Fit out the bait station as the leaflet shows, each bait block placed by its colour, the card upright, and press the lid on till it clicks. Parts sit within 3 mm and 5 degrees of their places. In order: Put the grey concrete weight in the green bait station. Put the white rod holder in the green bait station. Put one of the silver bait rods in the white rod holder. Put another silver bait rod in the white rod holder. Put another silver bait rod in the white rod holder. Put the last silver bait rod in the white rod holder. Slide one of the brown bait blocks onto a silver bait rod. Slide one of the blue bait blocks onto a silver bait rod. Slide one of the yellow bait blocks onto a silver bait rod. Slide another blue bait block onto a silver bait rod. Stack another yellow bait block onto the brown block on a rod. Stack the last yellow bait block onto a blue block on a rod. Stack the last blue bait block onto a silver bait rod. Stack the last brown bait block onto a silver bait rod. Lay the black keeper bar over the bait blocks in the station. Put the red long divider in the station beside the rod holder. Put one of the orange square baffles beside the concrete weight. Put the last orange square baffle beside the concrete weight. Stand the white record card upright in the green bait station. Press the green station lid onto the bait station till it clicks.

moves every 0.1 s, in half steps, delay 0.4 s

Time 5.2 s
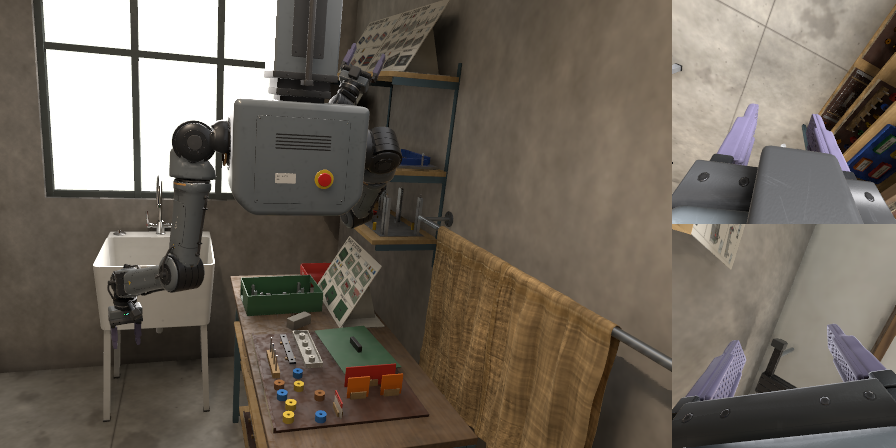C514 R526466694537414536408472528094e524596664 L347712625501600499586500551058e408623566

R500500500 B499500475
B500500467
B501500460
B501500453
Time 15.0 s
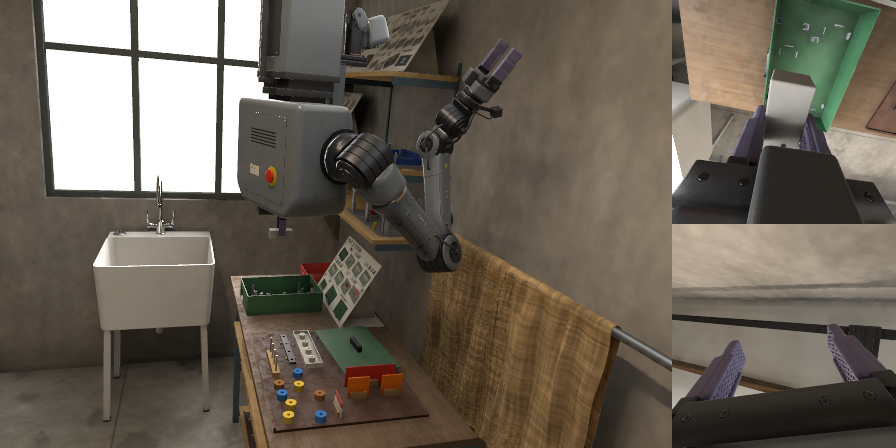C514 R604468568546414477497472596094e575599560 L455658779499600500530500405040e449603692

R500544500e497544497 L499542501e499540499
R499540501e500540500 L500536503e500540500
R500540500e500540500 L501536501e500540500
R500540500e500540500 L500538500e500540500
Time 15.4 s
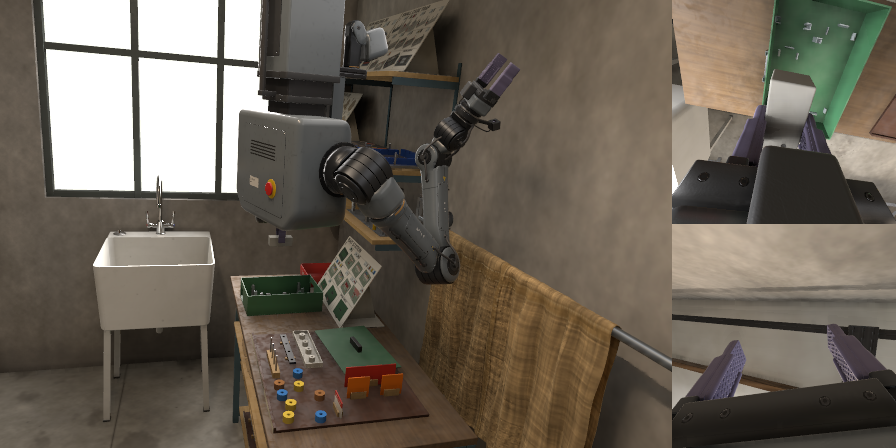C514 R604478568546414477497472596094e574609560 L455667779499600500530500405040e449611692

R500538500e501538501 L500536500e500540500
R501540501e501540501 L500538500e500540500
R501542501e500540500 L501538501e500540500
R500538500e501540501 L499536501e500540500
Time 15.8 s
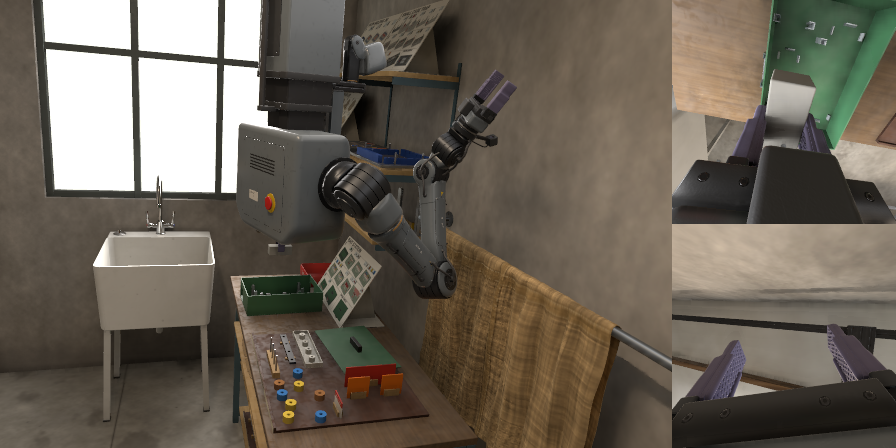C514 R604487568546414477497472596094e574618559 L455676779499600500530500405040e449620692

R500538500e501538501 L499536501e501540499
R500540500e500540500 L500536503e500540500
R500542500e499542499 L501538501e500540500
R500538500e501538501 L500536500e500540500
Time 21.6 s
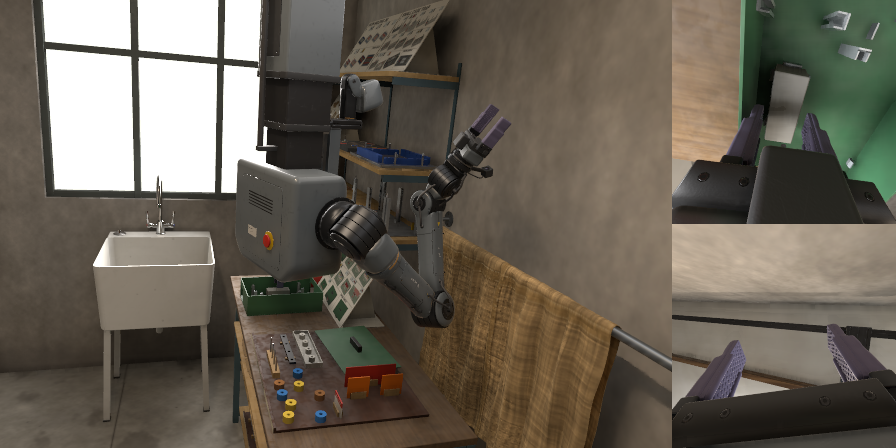C514 R604503568546414476497472596094e576634562 L455713779499600500530500405047e445637694

R500458500e501458499 L500460500e500458500
R500458500e500460500 L500460500e500458500
R500464500e497464497 L500464500e499456501
R500476500e493474490 L500474500e498458504
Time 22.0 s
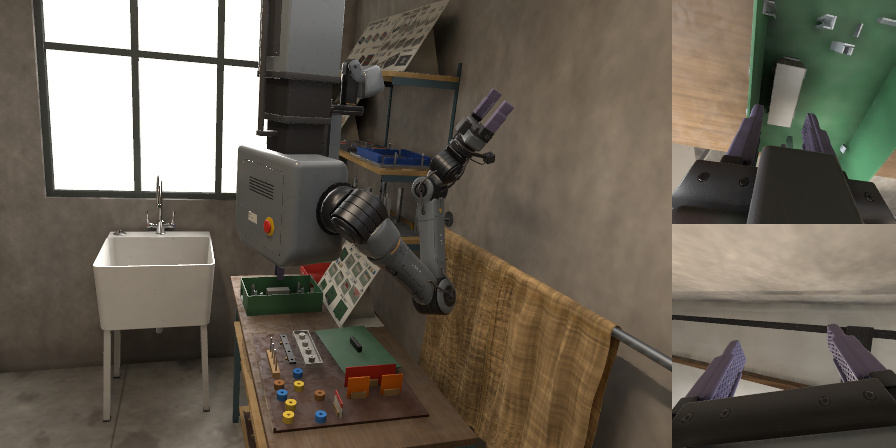C514 R604494569546414477497472596094e576624562 L455704779499600500530500405047e445628694

hold
hold
hold
hold
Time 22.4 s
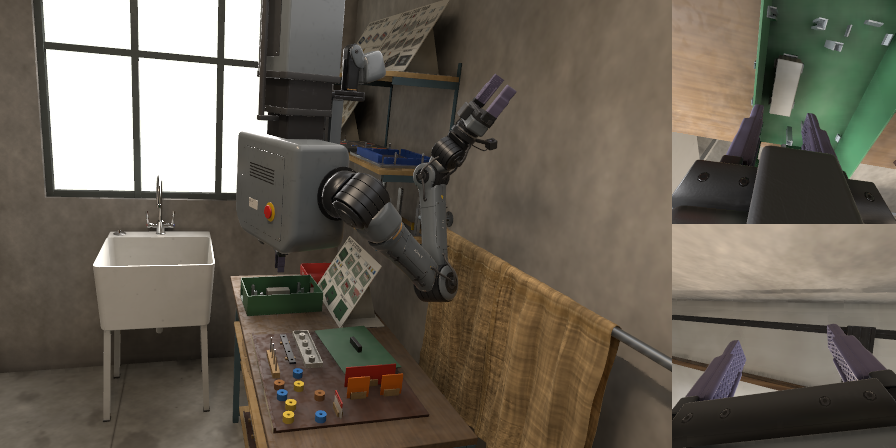C514 R604486569546414477497472596094e575617561 L455696779499600500530500405047e445618694

hold
L508502479500500500540
L517506454500500500540
L524514426500502500540
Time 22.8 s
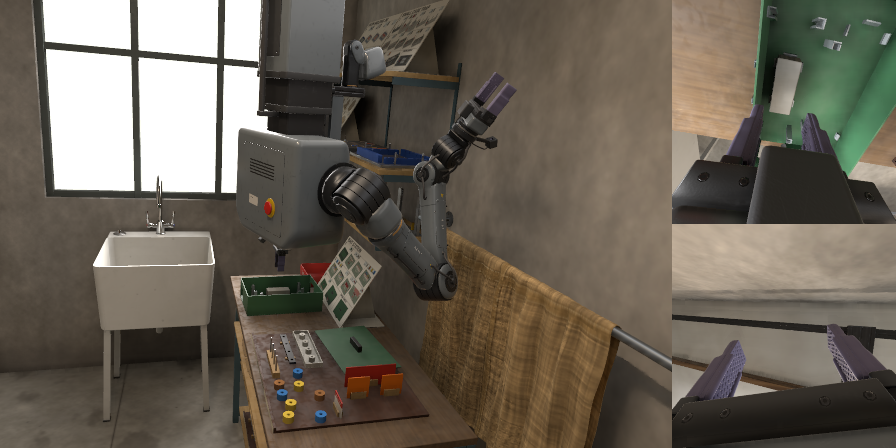C514 R604486568546414477497472596094e575616561 L455696779499600500530500405047e445618694

L527514412500502500540
L530516403500500500540
L533516401500500500532
L533516401
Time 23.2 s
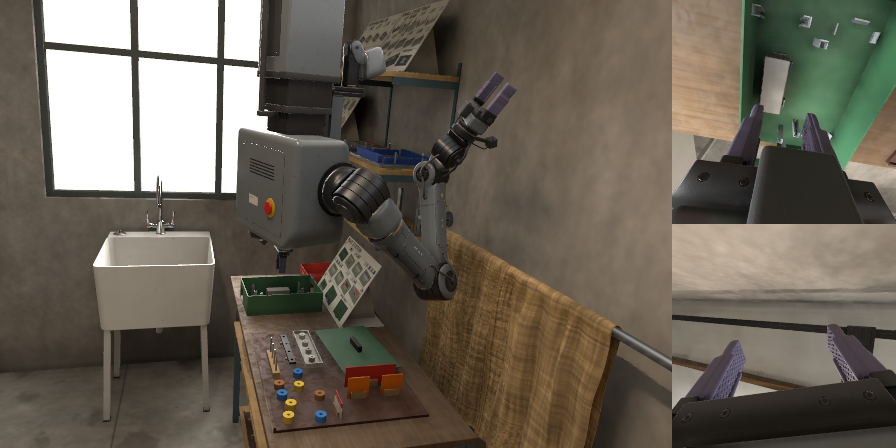C514 R604486569546414477497472596094e575616561 L459697770499600500530500404047e446626684

L532516402497502500500
L532518402
L530518403
L532518402500502500500
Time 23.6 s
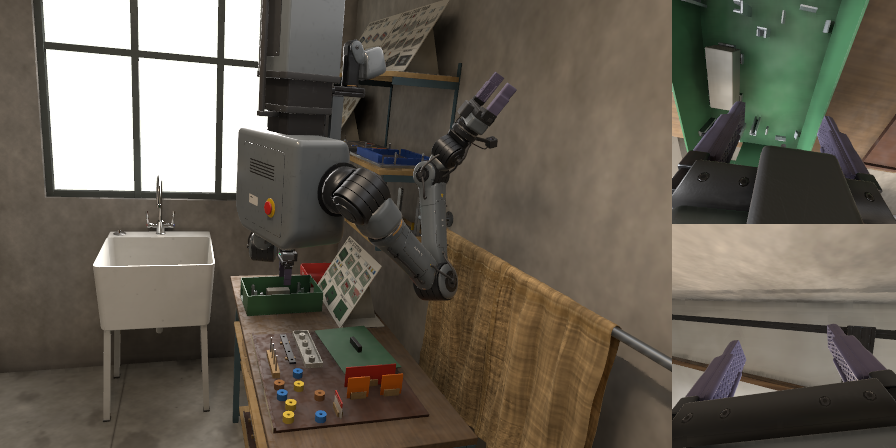C514 R604486568546414477497472596094e575616561 L465700748499600501529501404087e451638663

L532516402
L532518402
L532518405499502499500
L532516405
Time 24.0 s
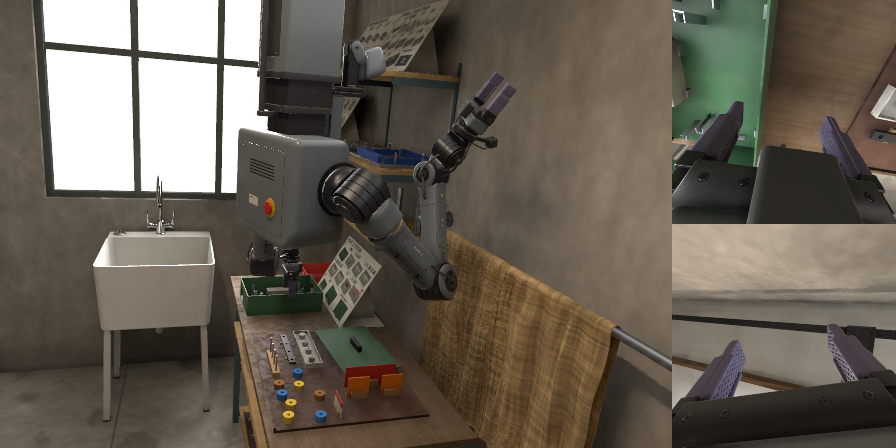C514 R604486569546414477497472596094e575616561 L472704727499600500528501404090e452643643

L530512403
L532514402500502500500
L535516402
L533514404
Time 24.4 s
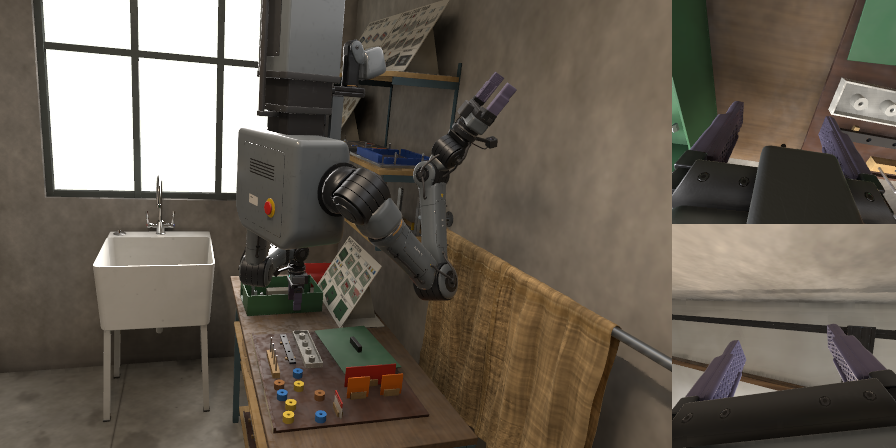C514 R604486569546414477497472596094e575616561 L479708705499600500527500404090e447643625

L534514405
L533516406499502499500
L530520412
L521524431
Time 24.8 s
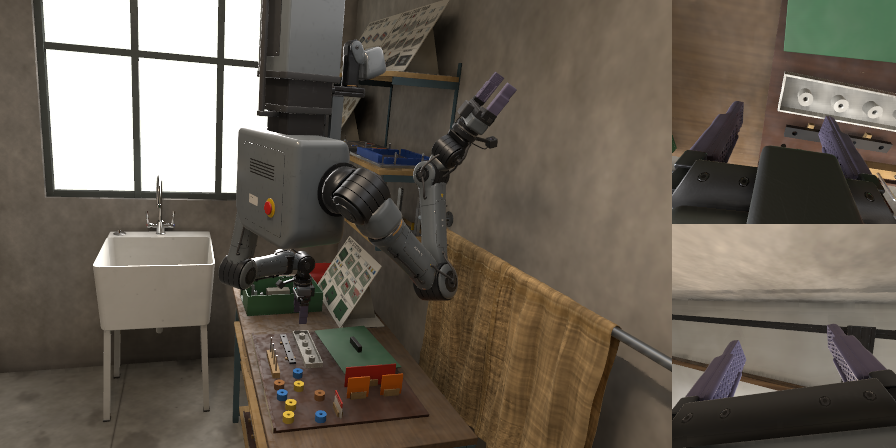C514 R604486569546414477497472596094e575616561 L486711683499600501526501404090e433639616

L513524458
L506516480
L503504494
hold
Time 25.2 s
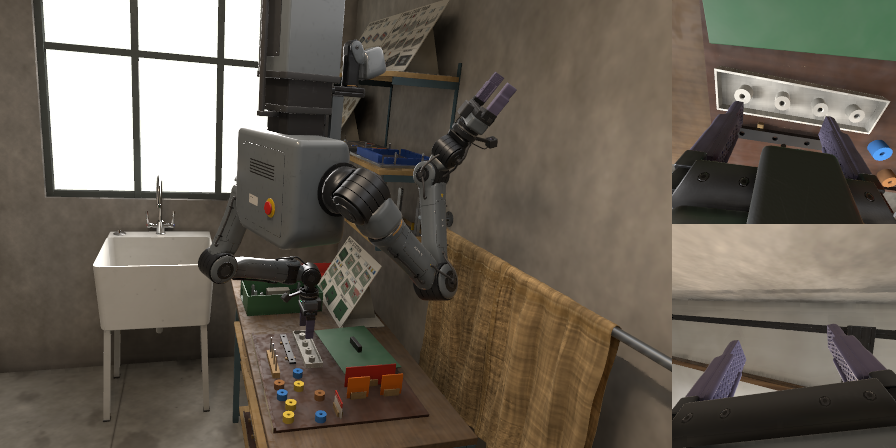C514 R604486568546414477497472596094e575616561 L492715664499600500526501403090e419636620

hold
L501522501
L500542500
L499546501
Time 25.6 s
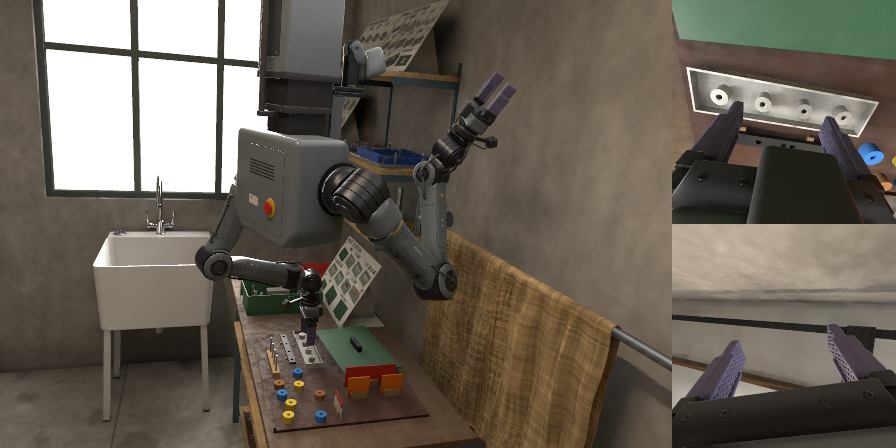C514 R604486568546414477497472596094e575616561 L493717662499600500526500403090e417636621

L499540499
L500524500
hold
hold
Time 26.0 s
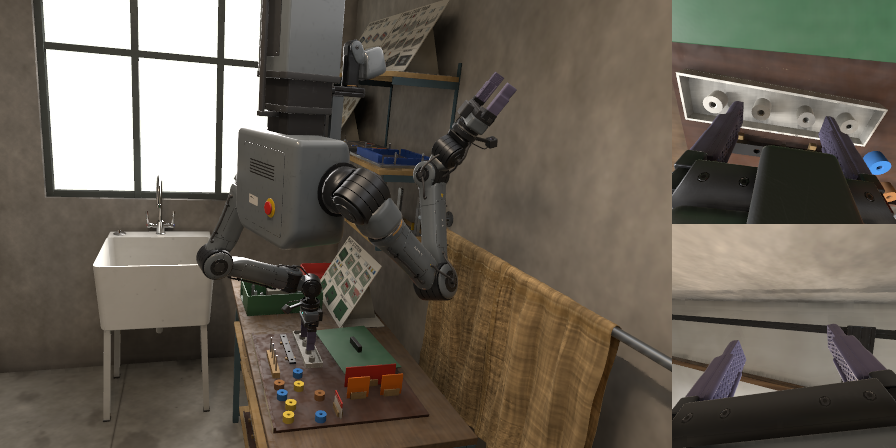C514 R604486569546414477497472596094e575616561 L493724662499600500525500403090e417636626

L499500499499500501460
L500500500499500501460
L501500499500500500460
L500500500
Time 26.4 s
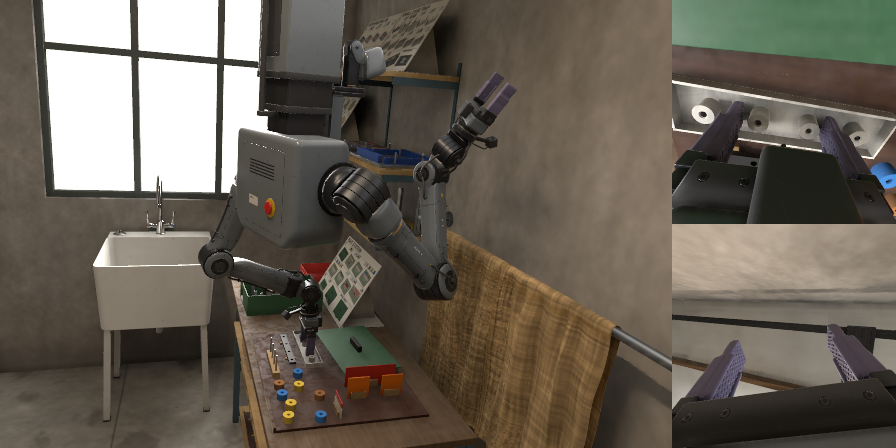C514 R604486569546414477497472596094e575616561 L493727662500600500526500403090e417636628

hold
L500500500500500500460
L500500500500500500490
L500500500500500500490
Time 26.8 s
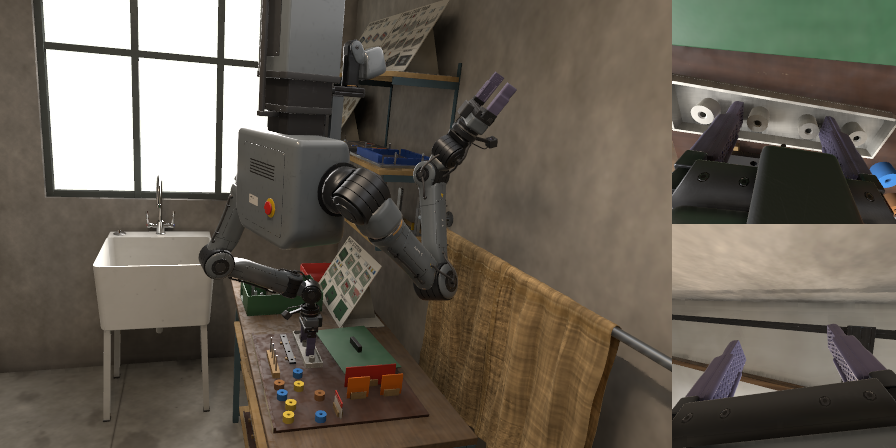C514 R604486568546414477497472596094e575616561 L493727662499600500526500403080e418636628

L500500500500500500490
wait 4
L498476504
L495452513500496500500
L484444545500484500500
L475448578500472500500
L468460598500460500500
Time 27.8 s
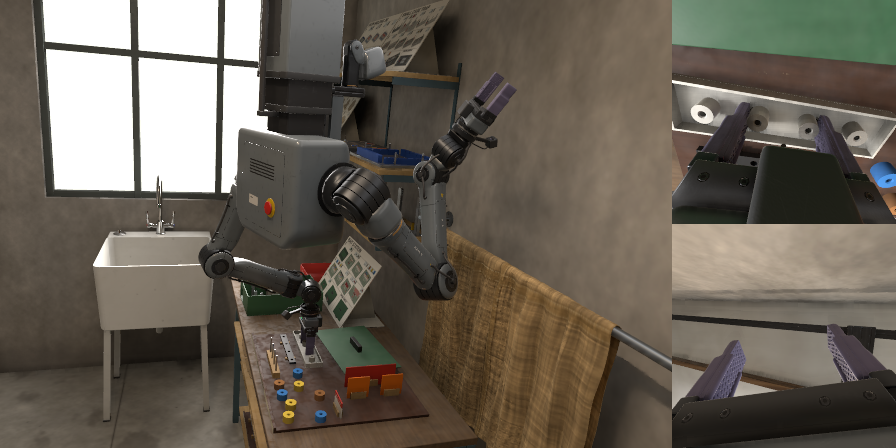C514 R604486568546414477497472596094e575616561 L493726662499600500525500403076e418636626

L468470601501452501500
L467472602501446501500
L465472601501440501500
L467472599501438501500
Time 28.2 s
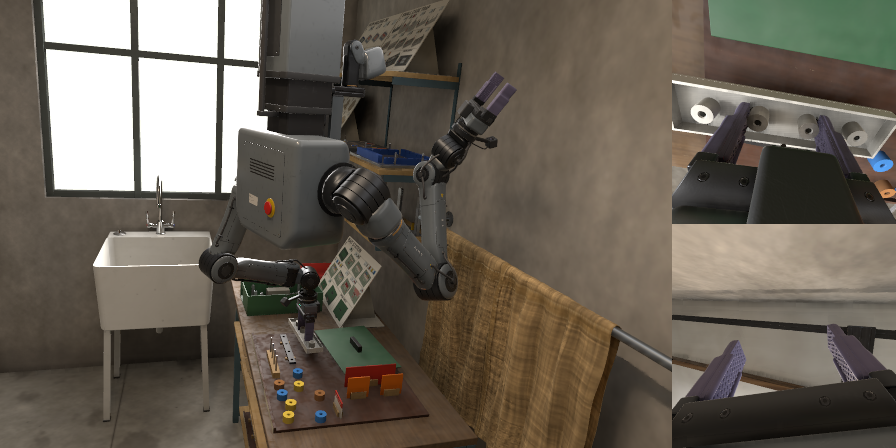C514 R604486568546414477497472596094e575616561 L489715674500600499540499408076e428638615

L467472602501436501500
L467474605501434501500
L468476604500434500500
L469480605500436500500
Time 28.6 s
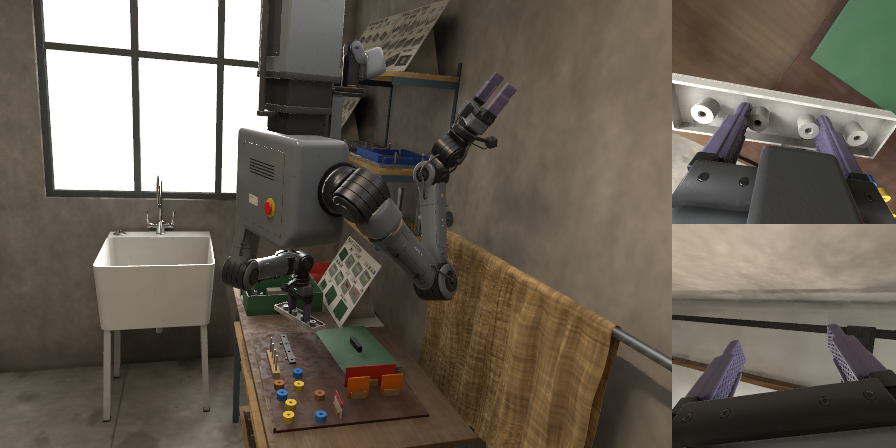C514 R604486568546414477497472596094e575616561 L482709696500600499575500433076e444642618

L468486606501440501500
L464488608501444501500
L465490606501448501500
L468502601501456501500
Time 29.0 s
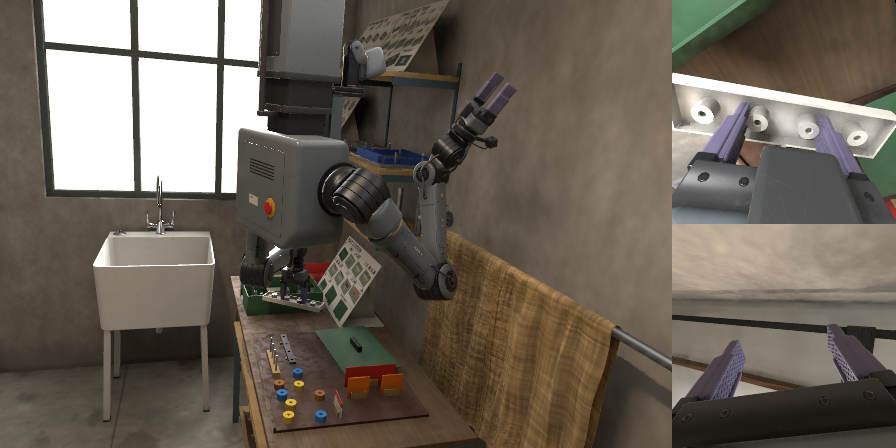C514 R604486568546414477497472596094e575616561 L474704719500600498597499477076e452643634

L471520587500468500500
L483558549501482499500
L497588514
L503588494
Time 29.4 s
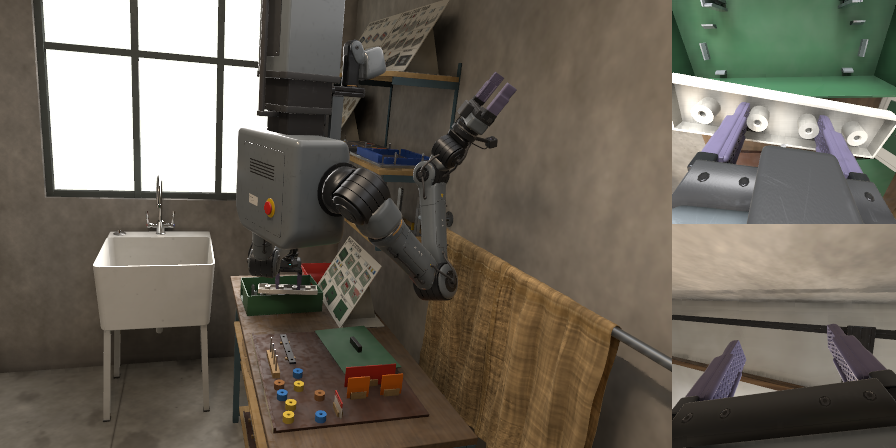C514 R604486568546414477497472596094e575616561 L466702742500600498598500519076e453640655

L503562497
L501530501
L501510499
hold
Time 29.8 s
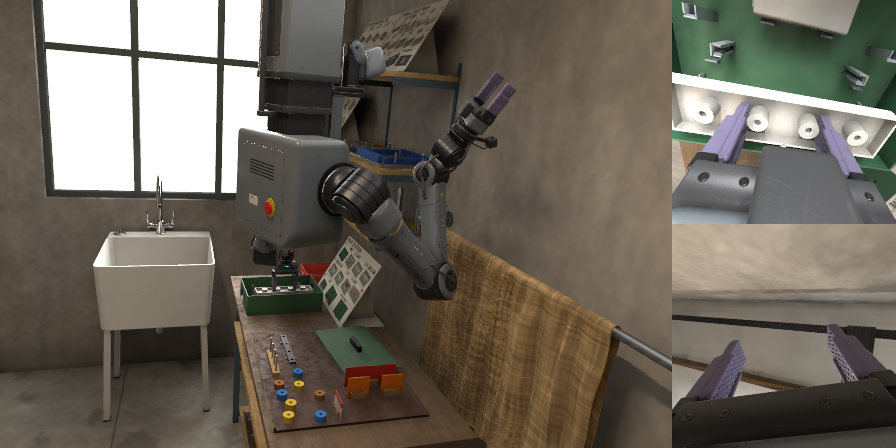C514 R604486568546414477497472596094e575616561 L463716751500600498595500531076e453638664

hold
L500508500
L499518501
L499520501
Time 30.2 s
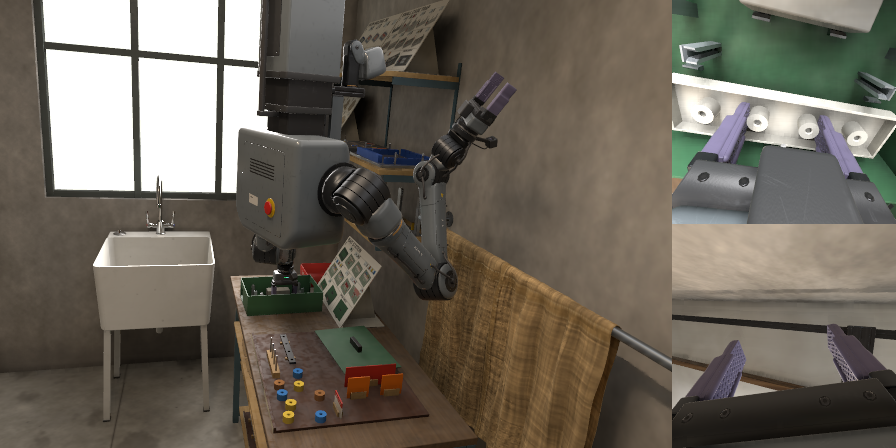C514 R604486568546414477497472596094e575616561 L463722751500600499595500530076e453637665

L500516500
L499516499
L497516497
L499510499
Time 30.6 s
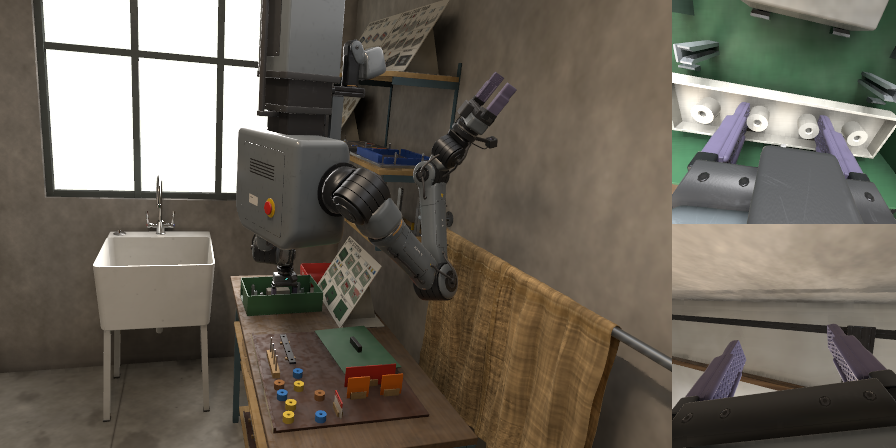C514 R604486568546414477497472596094e575616561 L463725751501600499595500530076e453636667

hold
hold
L500504500500502500514
L500506500500502500510
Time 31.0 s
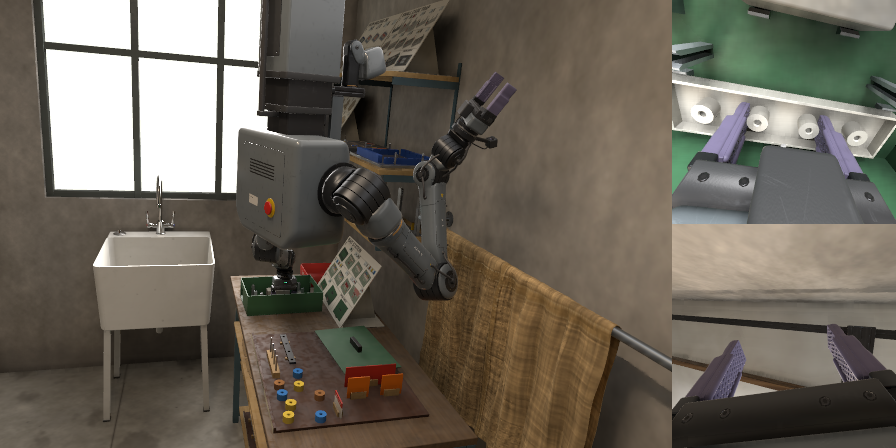C514 R604486568546414477497472596094e575616561 L463728751500600499595500530076e453636668

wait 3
L500500500
L500500500500500500500
hold
hold
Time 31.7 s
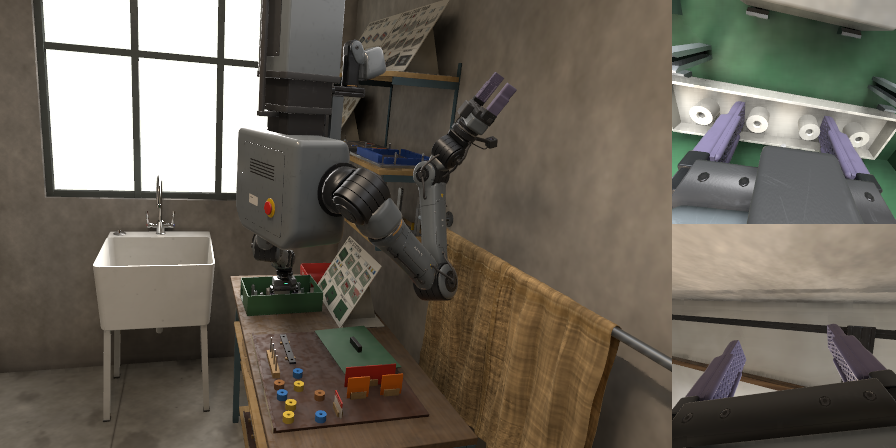C514 R604486569546414477497472596094e575616561 L463729751500600499596500530086e453636668

L501478501
L503450500
L504424493
L506410478499500501460
L520420451499500501460
L535444426500500500460
L543472408
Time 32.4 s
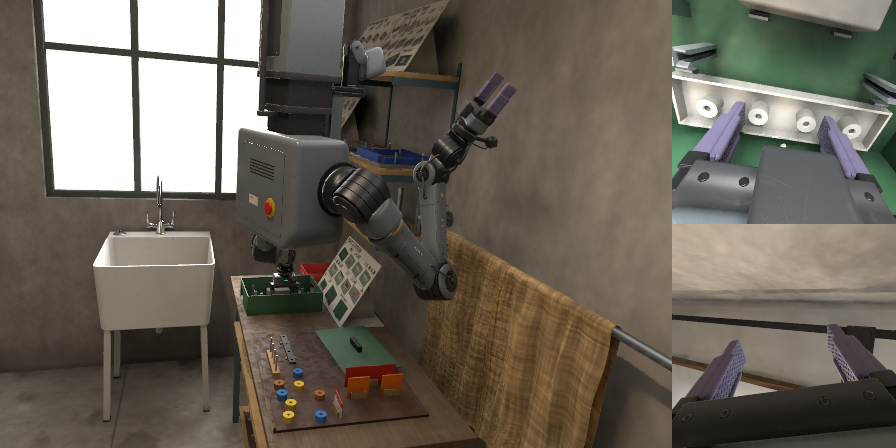C514 R604486569546414477497472596094e575616561 L463721751500600499596500530086e453638663

L546490400
L547500401499500501460
L546502403500500500462
L546498403499500499500
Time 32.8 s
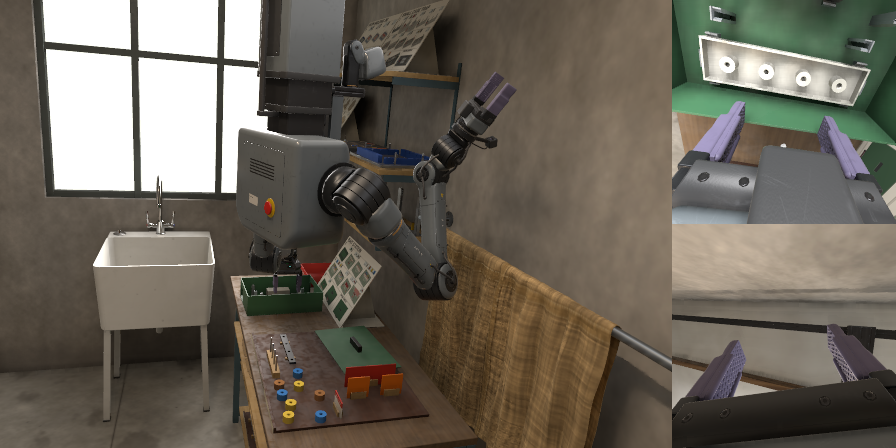C514 R604486568546414477497472596094e575616561 L469706739500600500596500530084e453642647

L546498400
L546500403
L543502402
L543502402
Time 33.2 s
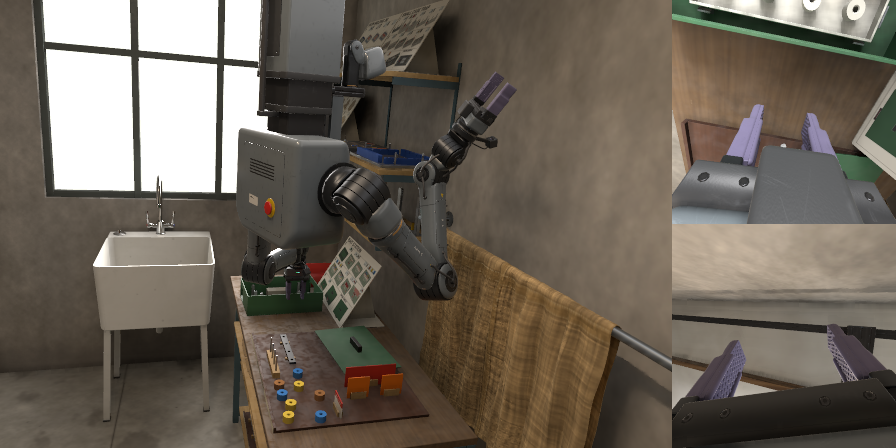C514 R604486569546414477497472596094e575616561 L479705717500600500596500530034e448643629

L544500404
L546498403
L546500400500500500500
L545502401
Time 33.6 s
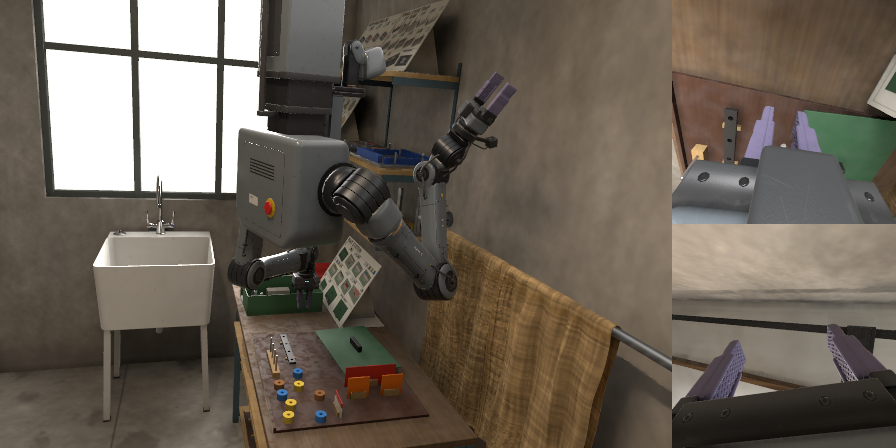C514 R604486568546414477497472596094e575616561 L487705698500600499596500530024e441642620

L540504405
L531512427
L521518453
L512512478
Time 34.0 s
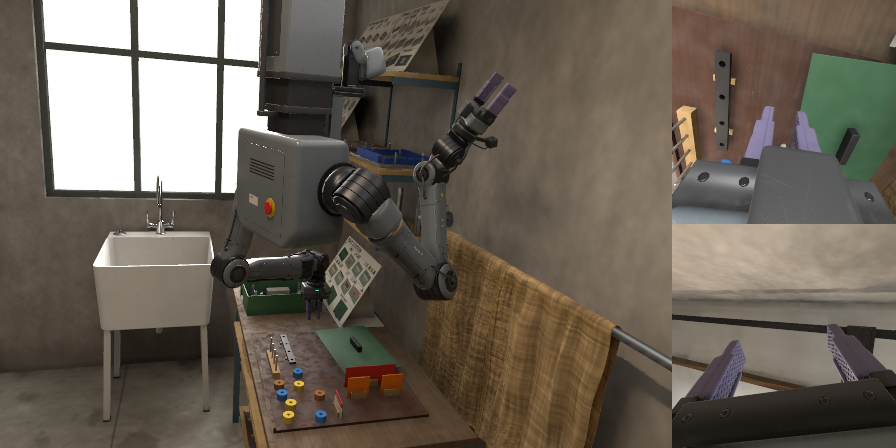C514 R604486568546414477497472596094e575616561 L499705673499600500595501530024e426638619

hold
hold
B499500499
B492503499
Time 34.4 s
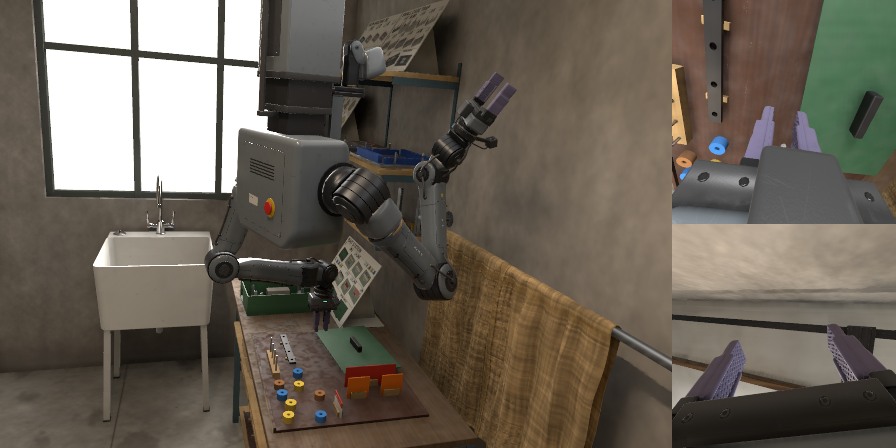C514 R604486568546414477497472596094e575616561 L504708659499600500596501530024e423638623

B480507500
B466511501
B455515500
B448518500
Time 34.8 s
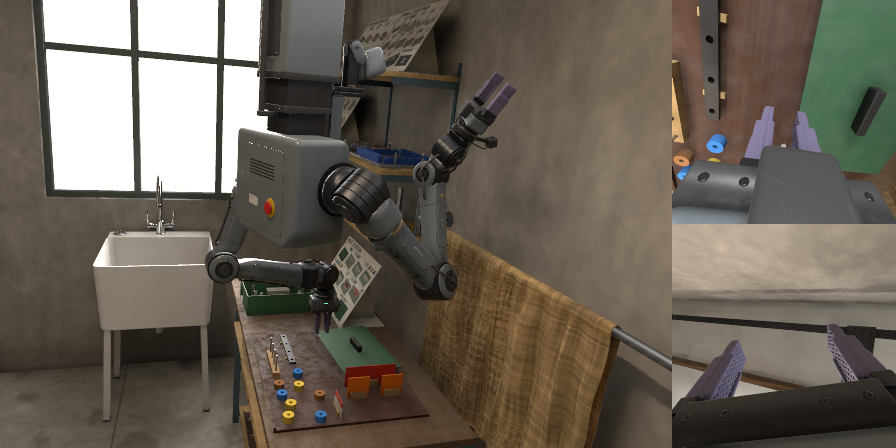C514 R603486568546414476497472596094e574616560 L505708659500600499596500530024e422638622

B445518500
B447517500
B454516500
B463513500
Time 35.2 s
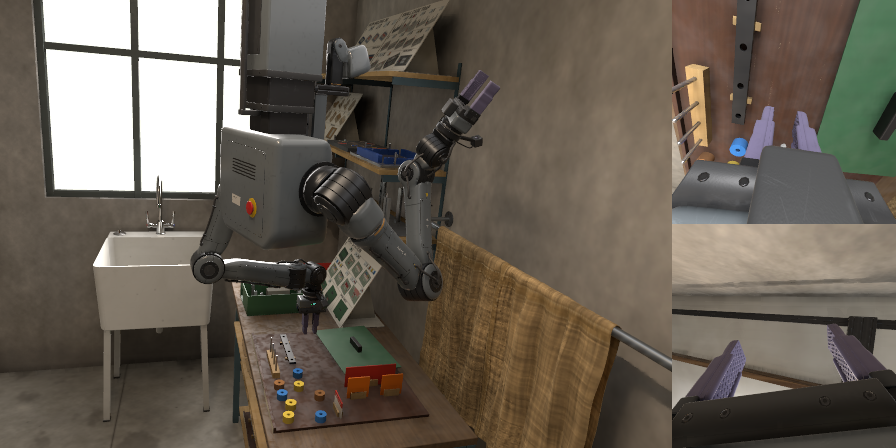C514 R587486564546414476497472596094e555616555 L488708654500600499596501530024e404638617

B476508500
B490503500
hold
hold
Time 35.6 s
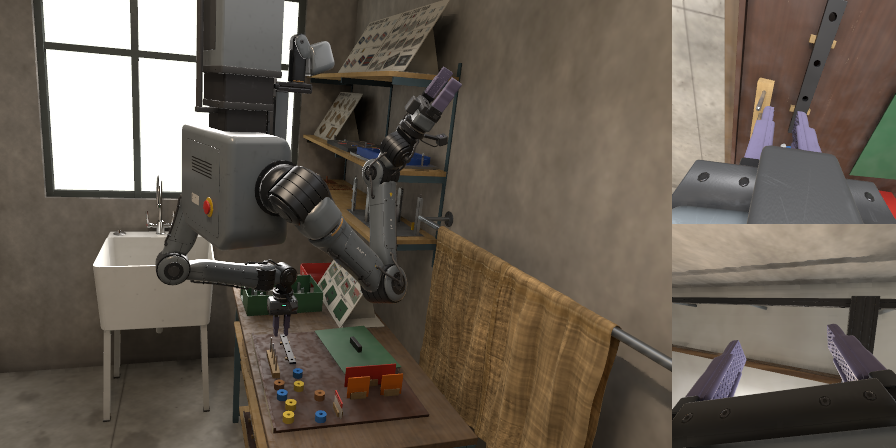C514 R564486557546414477497472596094e534616549 L465708648500600499596501530024e382638611

hold
hold
hold
hold
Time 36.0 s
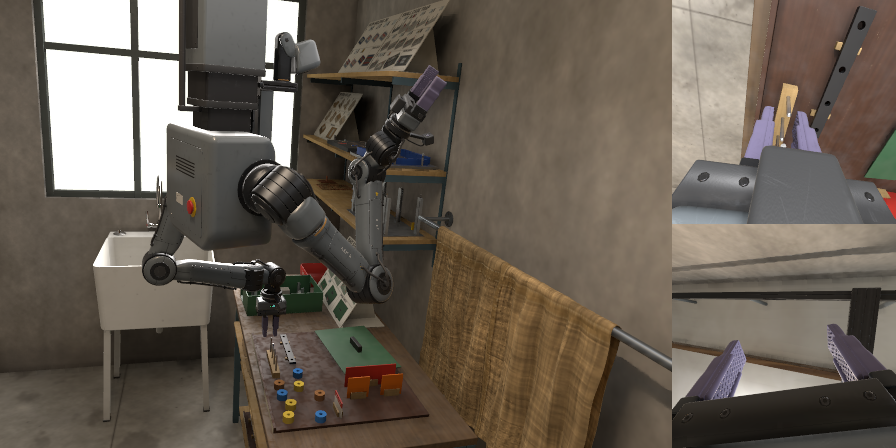C514 R560486556546414477497472596094e532616548 L461708647500600499596500530024e380638610

L501490501
L503480500
L504482502
L503490500
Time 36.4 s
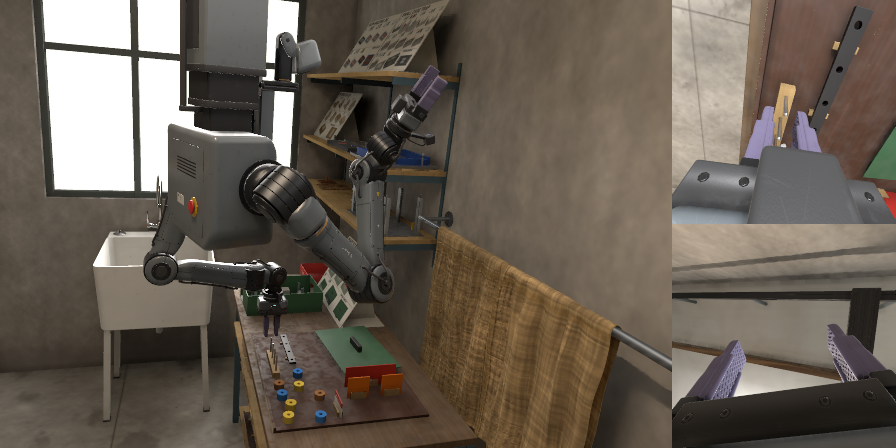C514 R560486556546414477497472596094e532616548 L461708647500600499596500530024e380638610

L503494500
hold
hold
hold
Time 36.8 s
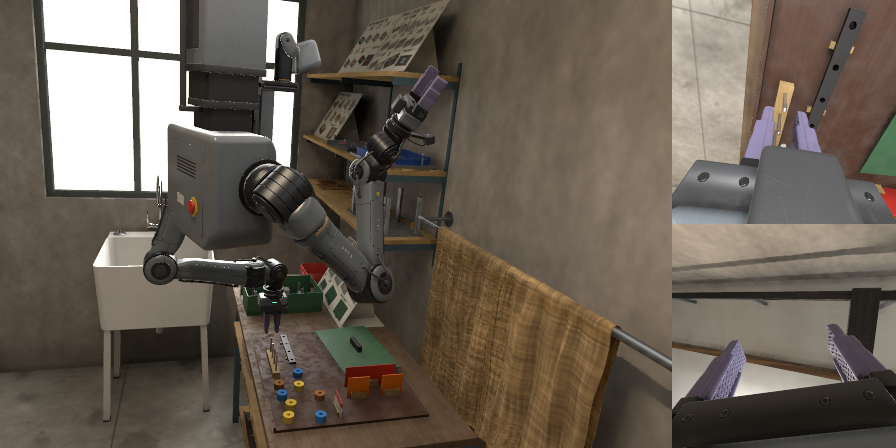C514 R560486556546414477497472596094e532616548 L462704647500600499596500530024e380638611

L501512499500498500500
L500526497
L500538497
L500544497
L500538500
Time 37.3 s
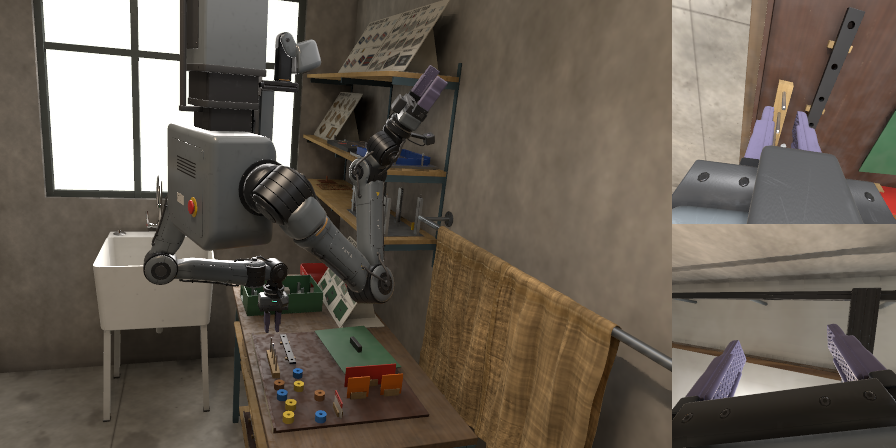C514 R560486556546414477497472596094e532616548 L462704647500600499595500530024e380638612

L500526500
L500514500
L500504500
hold
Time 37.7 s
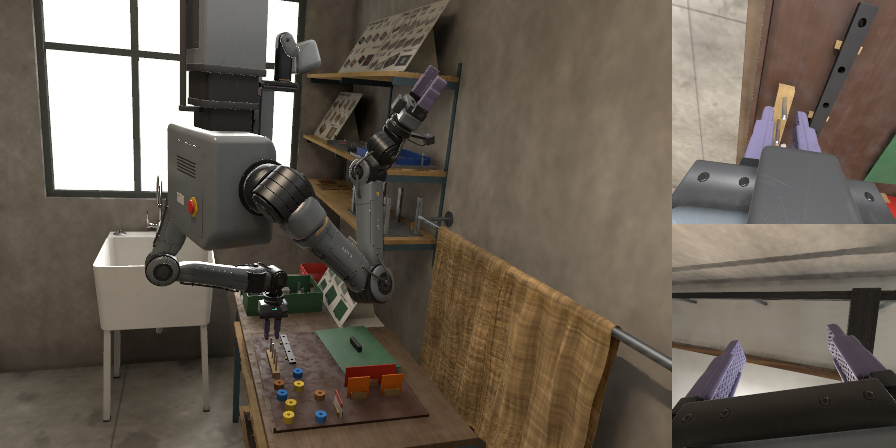C514 R560486556546414477497472596094e532616548 L462713646500600499595501530024e382639609

L500500500500500500476
hold
hold
hold
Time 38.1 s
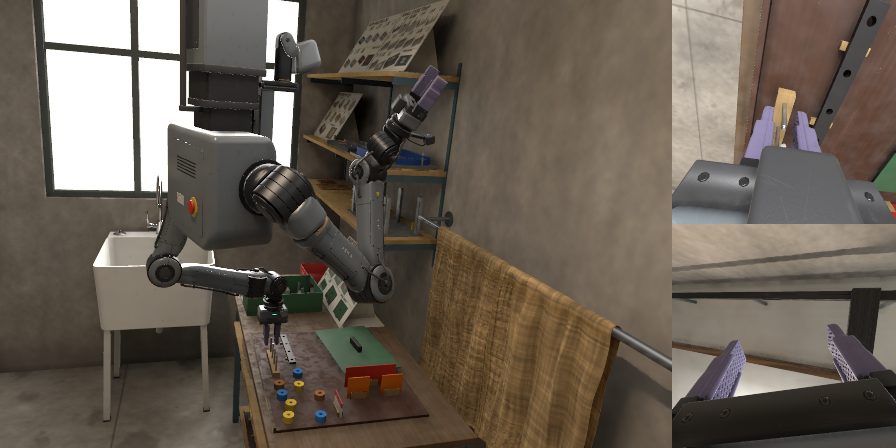C514 R560486556546414477497472596094e532616548 L462715646500600499595500530024e383639608

hold
hold
hold
hold
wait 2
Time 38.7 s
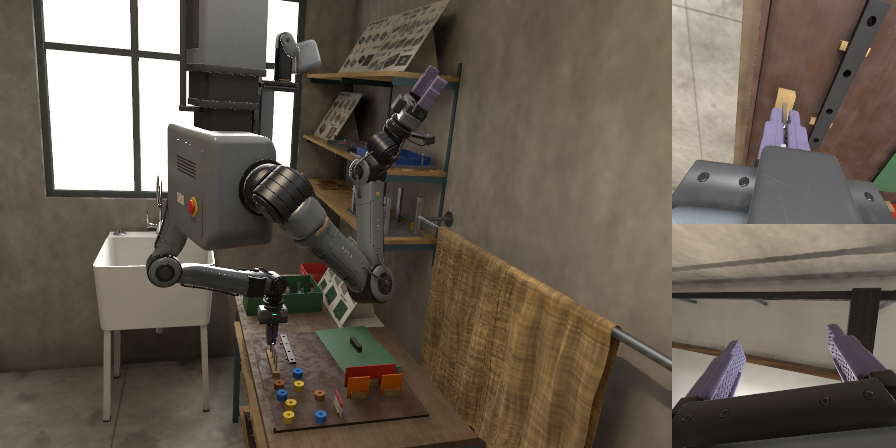C514 R560486556546414477497472596094e532616548 L462715646500600499595500530005e383639608

L500476500
L498454504
L492440524
L490438548
L487454577
L487474600500500500500
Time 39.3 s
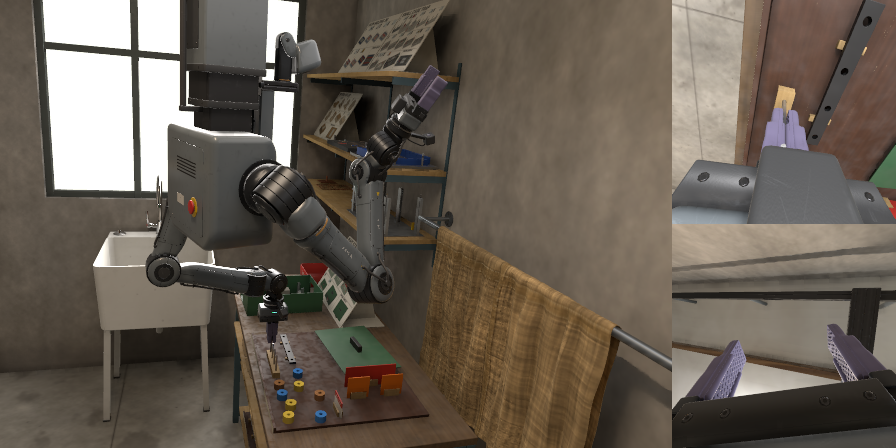C514 R560486556546414477497472596094e532616548 L462710647500600499595500530005e381638610

L483484608
L482486610
L479490610
L478490611
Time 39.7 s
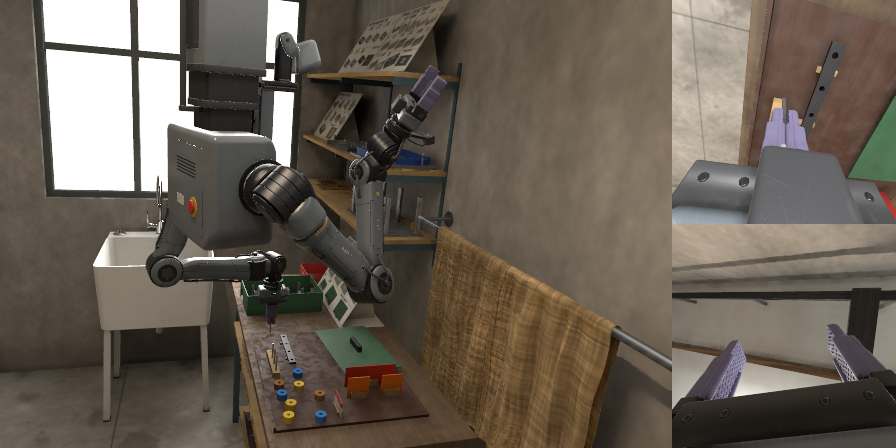C514 R560486556546414477497472596094e532616548 L459700662500600499595500530005e386640609

L476488607
L478488603
L479488604
L479486607
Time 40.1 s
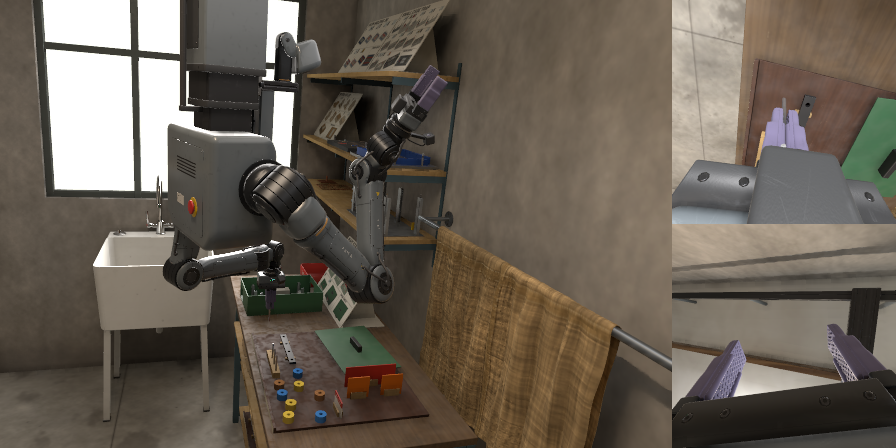C514 R560486556546414477497472596094e532616548 L455698687500600499595500530005e399643615

L479484612
L479488612
L481494608
L481506603
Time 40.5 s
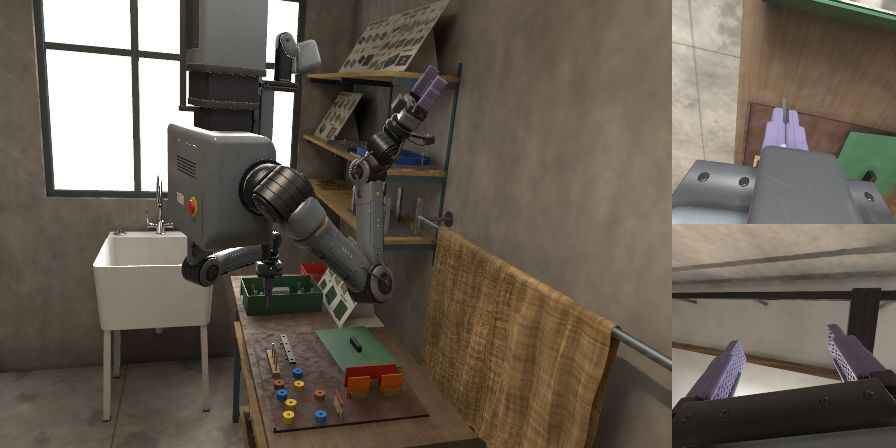C514 R560486556546414477497472596094e532616548 L450695710500600499595500530005e409643629

L483536587
L486564570
L491568544
L496554523
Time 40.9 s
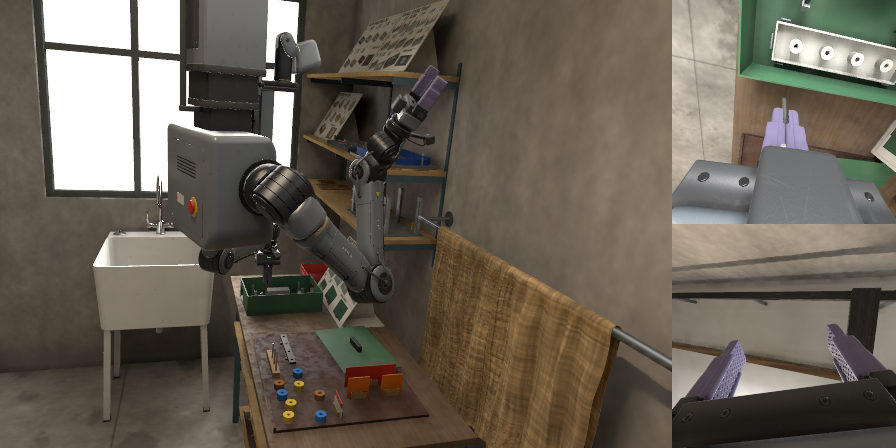C514 R560486556546414476497472596094e532616548 L446694734500600499595500530005e416639648

L498530507
L500510500
L499502499
hold
